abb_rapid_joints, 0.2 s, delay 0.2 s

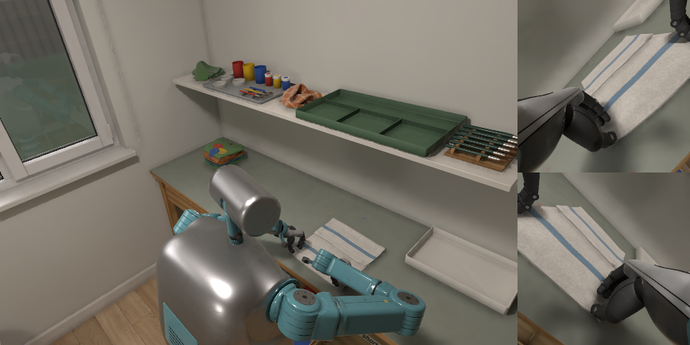R joints 80 34 -93 125 28 -90 93, 462 -91 817, 3 0 -100, 100 0 3, 22, tips 15 29 124, 21 65 125, 4 66 125. L joints 48 40 -56 127 21 -88 58, 477 143 817, 4 0 -100, -99 11 -4, 21, tips 15 -29 124, 21 -64 125, 4 -66 125. Torso joints 232. Base. Camera -303 -621 1875, 54 66 -52, 74 -67 -9
T_ROB_R: MoveAbsJ [79.8,33.8,-93.4,124.9,28.2,-89.8,93.1], vmax, fine, tool0;
T_ROB_R: g_MoveTo 21.6;
T_ROB_R: Set_thumb [15.2,28.8,123.9];
T_ROB_R: Set_index [21.0,64.5,124.9];
T_ROB_R: Set_middle [4.3,66.2,125.0];
T_ROB_L: MoveAbsJ [47.8,39.5,-55.9,126.5,20.6,-87.8,58.3], vmax, fine, tool0;
T_ROB_L: g_MoveTo 21.2;
T_ROB_L: Set_thumb [14.9,-28.7,123.7];
T_ROB_L: Set_index [20.8,-64.1,124.7];
T_ROB_L: Set_middle [4.3,-65.9,124.6];
Set_torso [231.6];
Set_base [0.0,0.0,0.0];

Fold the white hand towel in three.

T_ROB_R: MoveAbsJ [79.6,33.8,-93.5,123.9,27.7,-89.0,92.8], vmax, fine, tool0;
T_ROB_R: g_MoveTo 0.0;
T_ROB_R: Set_thumb [19.4,66.6,107.3];
T_ROB_R: Set_index [19.6,39.3,114.8];
T_ROB_R: Set_middle [4.3,52.4,119.8];
T_ROB_L: MoveAbsJ [47.9,39.3,-56.0,125.3,20.4,-86.9,57.9], vmax, fine, tool0;
T_ROB_L: g_MoveTo 0.0;
T_ROB_L: Set_thumb [19.3,-66.6,106.6];
T_ROB_L: Set_index [19.5,-38.6,114.5];
T_ROB_L: Set_middle [4.3,-51.9,119.8];
Set_base [0.1,0.0,0.0];
